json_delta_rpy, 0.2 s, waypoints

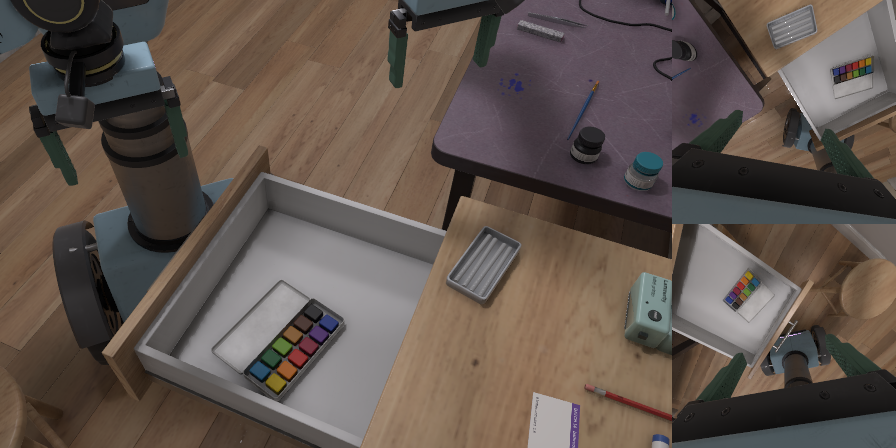R 421 -14 359, 0 0 -100, 0 -100 0, 110. L 408 382 369, 0 0 -100, 0 -100 0, 110. Camera 943 28 810, -59 24 -77, 37 93 0

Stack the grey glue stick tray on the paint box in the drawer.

{}
